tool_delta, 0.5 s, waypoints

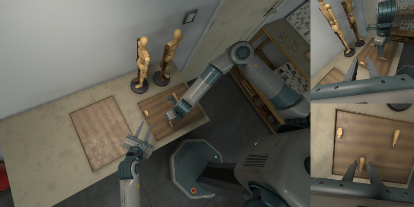R 238 958 266, -2 100 4, 88 -1 48, 41. L 65 799 173, 28 54 79, 92 8 -39, 33. Base. Camera 1028, 13 93 35, 99 -14 0

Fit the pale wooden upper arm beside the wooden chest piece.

R501499547 L500500500500500500500 B500500500
